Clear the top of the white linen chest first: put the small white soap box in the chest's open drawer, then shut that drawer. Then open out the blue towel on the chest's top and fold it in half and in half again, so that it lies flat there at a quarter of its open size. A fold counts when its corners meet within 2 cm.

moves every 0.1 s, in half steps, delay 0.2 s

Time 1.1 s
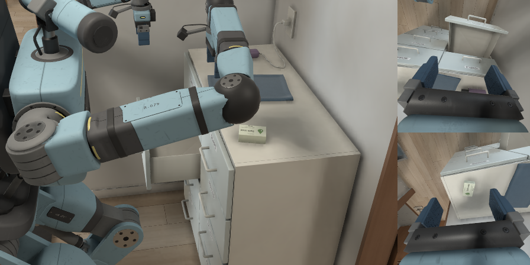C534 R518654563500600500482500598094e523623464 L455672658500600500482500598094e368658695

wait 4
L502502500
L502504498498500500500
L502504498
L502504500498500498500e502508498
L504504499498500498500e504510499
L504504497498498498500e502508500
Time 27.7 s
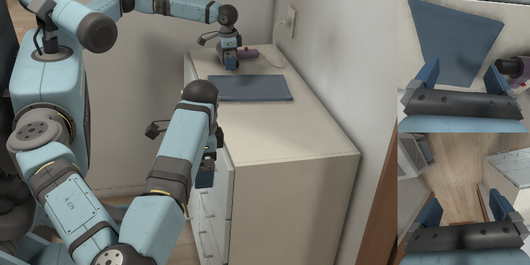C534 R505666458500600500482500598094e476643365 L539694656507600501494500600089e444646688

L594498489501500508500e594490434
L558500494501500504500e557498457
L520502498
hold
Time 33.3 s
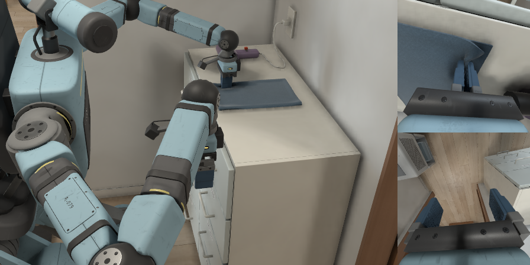C534 R505666458500600500482500598094e476642365 L532716653500600500482500598005e440653690

L507424462
L506428464e517468491
L504456477e511478494
hold
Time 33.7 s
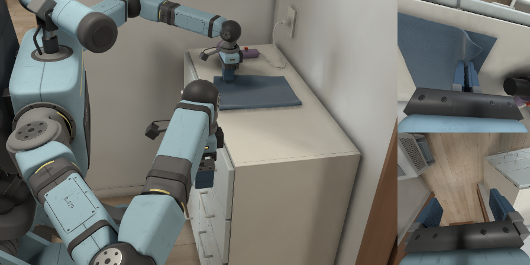C534 R505666458500600500482500598094e476642365 L533702645500600500482500598005e443648689

L500500500
hold
hold
L507482460
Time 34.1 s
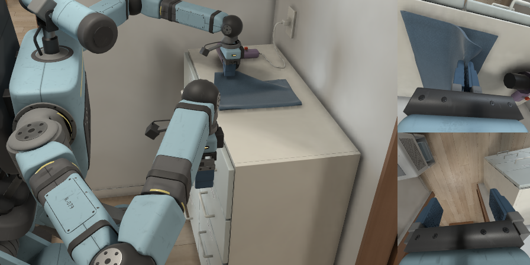C534 R505666458500600500482500598094e476642365 L533700645500600500482500598005e443647688

L514464422
L517456405
L517458403e556478463
L517470403e558476459
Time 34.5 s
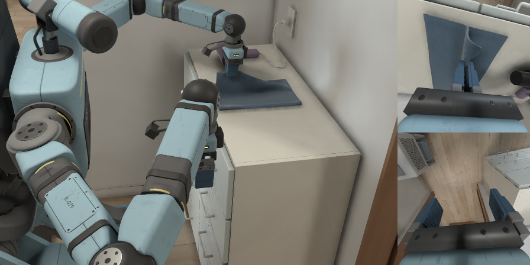C534 R505666458500600500482500598094e476642365 L535695634500600500482500598005e448646686

L517484401
L519504401
L519520403
L517534405e556508449
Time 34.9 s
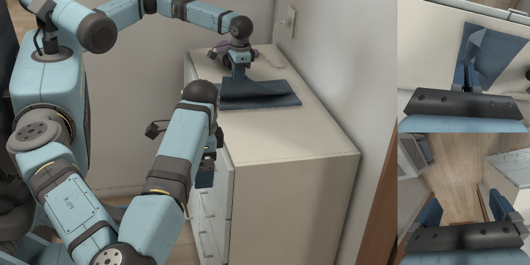C534 R505666458500600500482500598094e476642365 L539689612500600500482500598005e461642677

L515540406
L516544408
L514546412
L513542428
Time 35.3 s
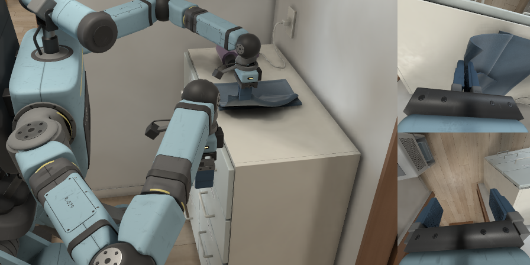C534 R505666458500600500482500598094e476642365 L544698588500600500482499598005e476645662

L510538445e529514460
L507538458
L505538462
L506540464
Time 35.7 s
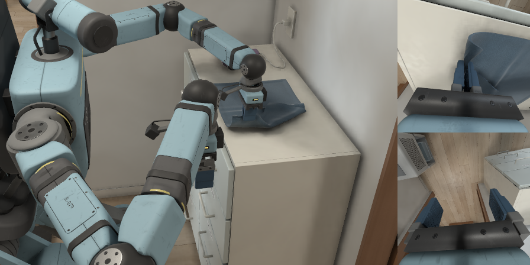C534 R505666458500600500482500598094e476642365 L546707575500600500482500598005e484650653

L506540466500502500540
L505522481
L501506494
hold
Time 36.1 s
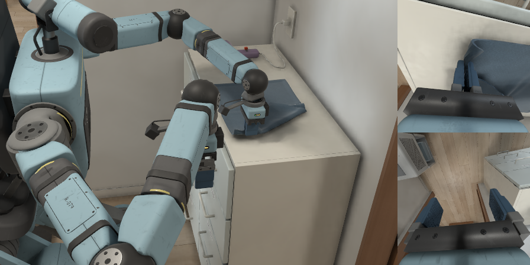C534 R505666458500600500482500598094e476642365 L547715568500600501482499598019e487654647

hold
hold
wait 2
L502458498
L506422497500498500500e502458498
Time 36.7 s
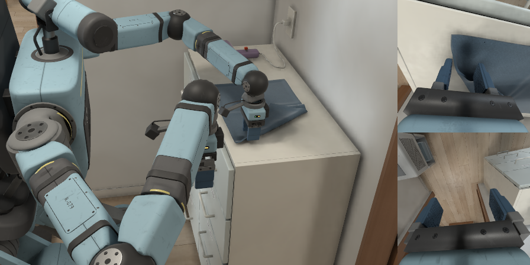C534 R505666458500600500482500598094e476642365 L547714568500600500482500598045e487654647

L512426512500488500500e497458505
L518454531500478500500
L523474549500470500500
L525482557500468500500
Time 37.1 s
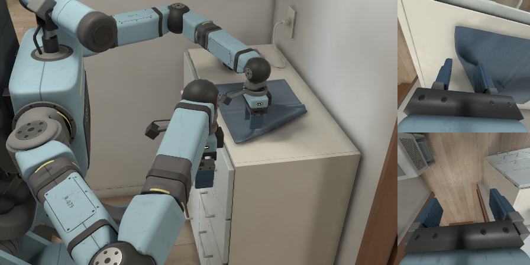C534 R505666458500600500482500598094e476642365 L549701570500600500476500597045e486647649

L525486558500468500500
L527486558500468500500
L527488560500468500500e487492519
L527488560500466500497e485486519
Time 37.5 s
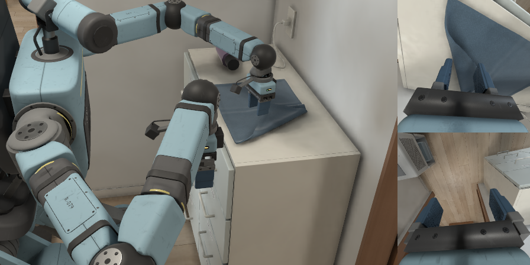C534 R505666458500600500482500598094e476642365 L554697582500600500454500589045e483646653

L525488558500468500500
L525488560500468500500
L528488562500468500500
L525488557502470500500
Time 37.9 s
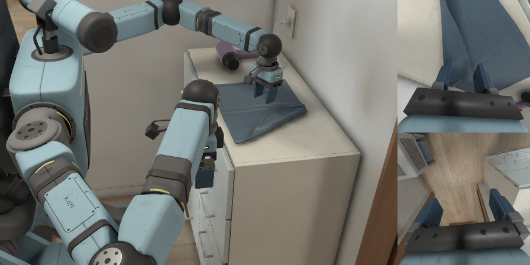C534 R505666458500600500482500598094e476642365 L560695596500600500433500574042e480644657

L514492534502480500500
hold
hold
hold
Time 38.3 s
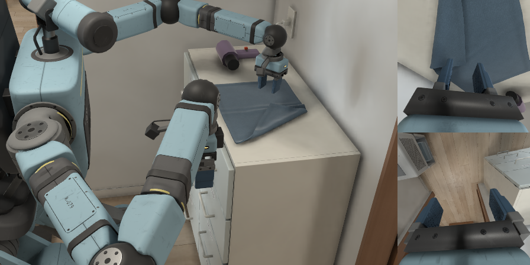C534 R505666458500600500482500598094e476642365 L564693605500600500421500561042e480644658

L502542500500486500500
L504582499500472500503e504536497
L504594499500468500500e505540495
L504582499500472498500e505532495
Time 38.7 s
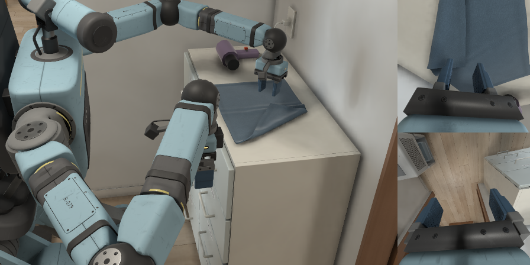C534 R505666458500600500482500598094e476642365 L565701605500600500415499552045e480648658

L502562498500484498500
L502542498500494500490
L504522497
L508508497500500500481
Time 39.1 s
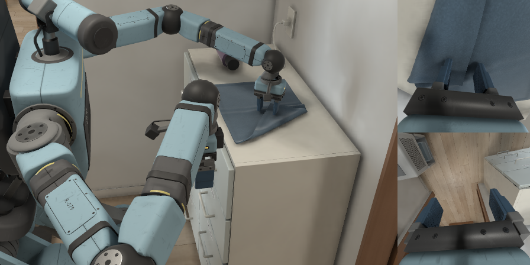C534 R505666458500600500482500598094e476643365 L565716605500600500408500540045e481654657

L509502496
L509502496500500500490
L509502496
L509502496500500500493
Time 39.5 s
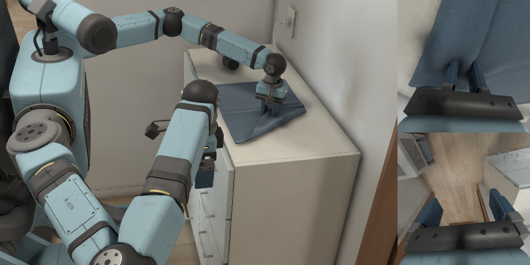C534 R505666458500600500482500598094e476643365 L567716604500600500408500540015e482655655

L509502494
L509502494
hold
hold
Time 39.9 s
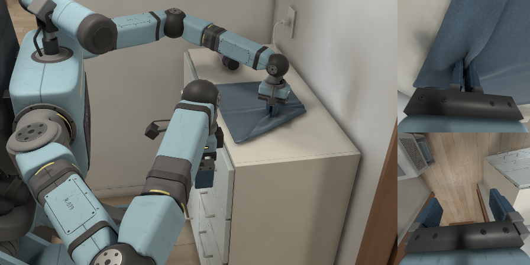C534 R505666458500600500482500598094e476643365 L569716603500600500408500540009e484655653

hold
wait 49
L500498500500502500500
L503478495500508500500
L506456489500516500500
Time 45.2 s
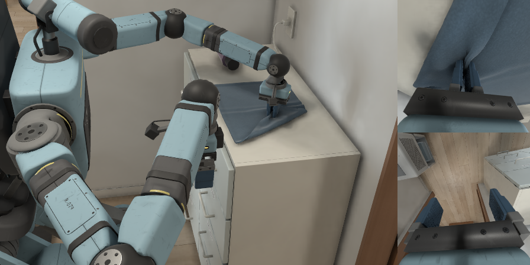C534 R505666458500600500482500598094e476643365 L569716603500600500409500540009e484655653

L506446487500518500500
L504450487500518500500e505474493
L503470491e501478496
L502490498
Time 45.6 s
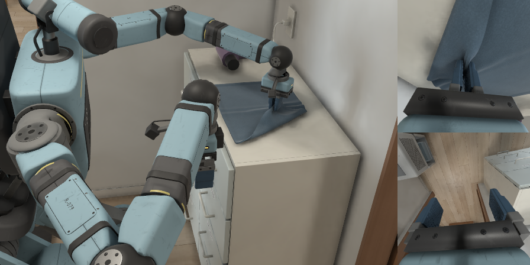C534 R505666458500600500482500598094e476642365 L570706601500600500414500552009e485650651

hold
hold
hold
hold
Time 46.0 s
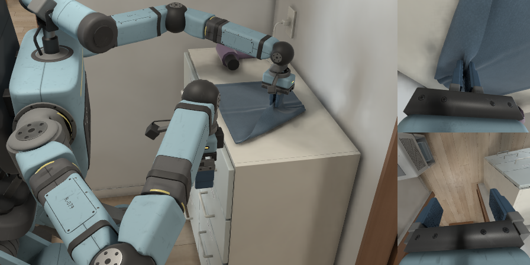C534 R505666458500600500482500598094e476642365 L571705600500600500415500552009e485649651

hold
L508488486500516500500
L515474473500530500500
L521468468500534500500
L521472470500534500500
L521482470500532500500
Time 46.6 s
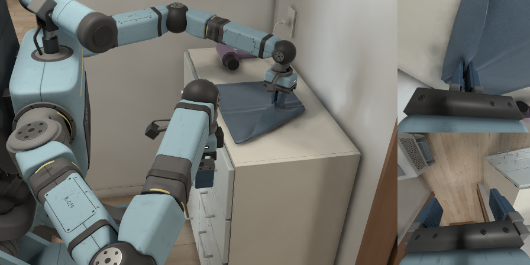C534 R505666458500600500482500598094e476642365 L573701597500600500423500564009e487648647

L521492470500532500500
L523502469500534500500
L523510471500534500500
L523518469500534500500e519504458
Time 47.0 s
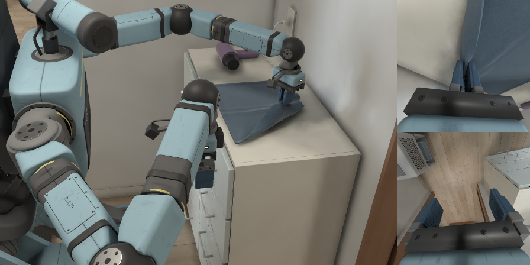C534 R505666458500600500482500598094e476642365 L577697591500600500440500580008e490647641

L525524469500534500500
L525528471500532500495
L524532473500530498500
L522536474500524498500
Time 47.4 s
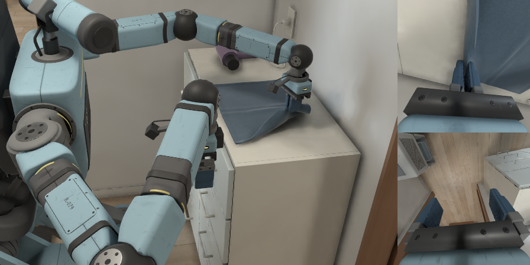C534 R505666458500600500482500598094e476643365 L583702583499600500465500594008e496650629

L522538476500514500500
L520542478
L517542483500502500540
L510526490
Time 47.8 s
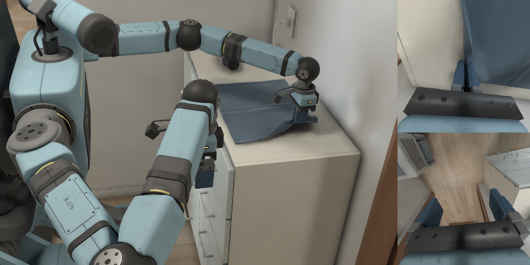C534 R505666458500600500482500598094e476643365 L587709578500600500480500598005e498654622

hold
hold
hold
hold
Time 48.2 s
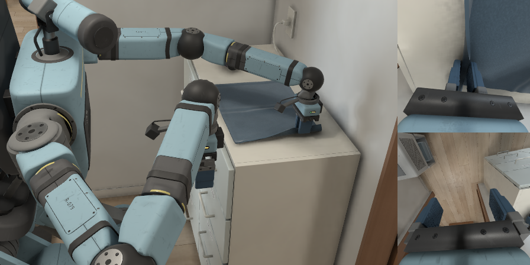C534 R505666458500600500482500598094e476643365 L590714576499600500480500598039e499658616

L500500500
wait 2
L495456493
L485416484e497448519
L451422478
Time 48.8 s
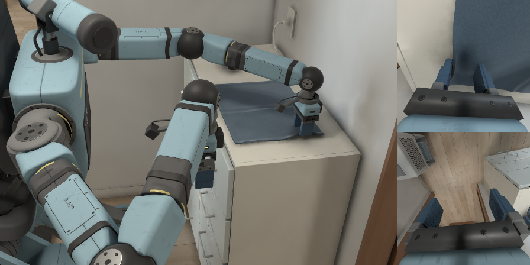C534 R505666458500600500482500598094e476643365 L590714576499600500480500598045e499656617

L416456477
L401480479500500500500
L396486478e469482577
L392488477e475482562
